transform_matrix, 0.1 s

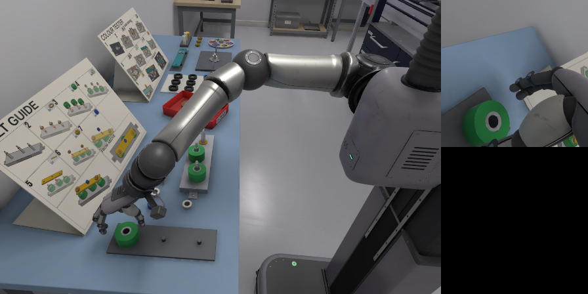R 610 128 862, 0 0 -100, 97 24 0, 68, tips 12 -1 104, 20 80 106, 6 79 106, -8 34 55. Base. Camera 374 466 1396, 5 -77 -64, -100 -9 3
matrix: -0.244 0.970 0.003 0.610 0.970 0.244 0.000 0.128 -0.001 0.003 -1.000 0.862; gripper: 0.068; thumb: 0.012 -0.001 0.104; index: 0.020 0.080 0.106; middle: 0.006 0.079 0.106; ring: -0.008 0.034 0.055
base: 0.000 0.000 0.000

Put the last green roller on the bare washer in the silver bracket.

matrix: -0.243 0.970 0.003 0.608 0.970 0.243 0.000 0.127 -0.001 0.002 -1.000 0.853; middle: 0.006 0.080 0.106; ring: -0.008 0.034 0.056
